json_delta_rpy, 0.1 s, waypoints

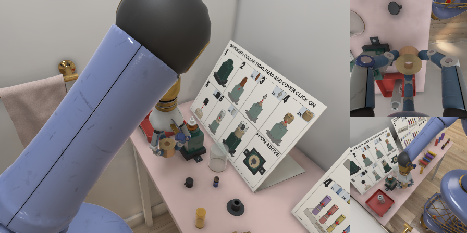R 376 300 94, 0 0 -100, -89 45 0, 41, tips 0 -28 145, 25 15 146, -24 14 145. Base. Camera 223 -201 641, 26 72 -64, 94 -34 -1

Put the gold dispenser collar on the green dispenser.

{"arm": {"position": {"x": 5.2, "y": 2.4, "z": 71.3}, "rotation": {"roll": -0.1, "pitch": 0.3, "yaw": 0.0}, "grip": 0.19, "thumb": {"thumb_x": 0.0, "thumb_y": 26.5, "thumb_z": -12.5}, "index": {"index_x": -32.9, "index_y": -20.0, "index_z": -20.3}, "middle": {"middle_x": 31.9, "middle_y": -18.2, "middle_z": -19.4}}, "base": {"forward": 0.2, "left": 0.4, "turn_left": 0.0}}
